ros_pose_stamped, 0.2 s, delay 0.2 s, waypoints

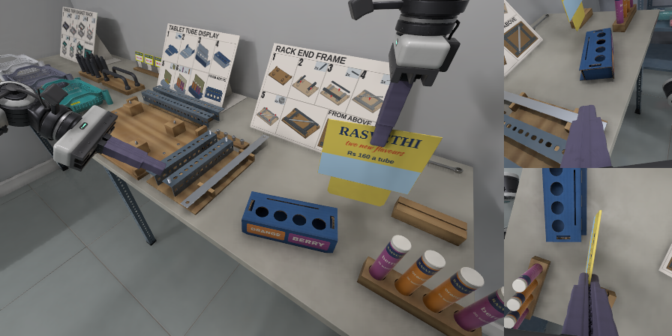R 536 -129 240, -1 -3 -100, 98 -18 -1, 1. L 471 300 139, 17 -80 -57, -99 -14 -10, 0. Base. Camera 152 18 472, 73 16 -67, 22 -98 0
right_pose: {position: {x: 0.5362, y: -0.1291, z: 0.2395}, orientation: {x: 0.768, y: 0.640, z: -0.015, w: 0.008}}
right_gripper: {position: 0.0012}
left_pose: {position: {x: 0.4714, y: 0.3005, z: 0.1386}, orientation: {x: 0.653, y: -0.600, z: 0.377, w: 0.268}}
left_gripper: {position: 0.0000}
base: {forward: 0.0000, left: 0.0000, turn_left: 0.000}

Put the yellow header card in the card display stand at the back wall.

right_pose: {position: {x: 0.5208, y: -0.0323, z: 0.2398}, orientation: {x: 0.732, y: 0.681, z: -0.015, w: 0.014}}
right_gripper: {position: 0.0000}
left_pose: {position: {x: 0.4713, y: 0.3005, z: 0.1386}, orientation: {x: 0.652, y: -0.602, z: 0.375, w: 0.268}}
base: {forward: -0.0001, left: -0.0001, turn_left: 0.000}
